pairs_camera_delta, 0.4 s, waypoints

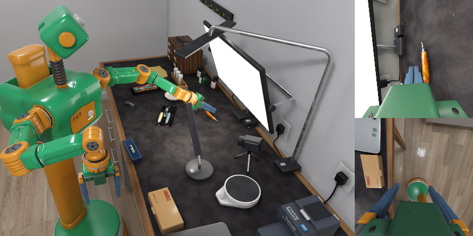R -226 239 880, -4 80 59, -95 16 -28, 80. L 189 -40 1525, 79 36 49, -53 81 25, 2. Camera 902, 4 -80 -60

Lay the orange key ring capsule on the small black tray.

R: position x=+0 y=+0 z=+0 | L: position x=-6 y=+9 z=+2 rotation rx=+0.1 ry=-0.1 rz=-0.2 grip=+4
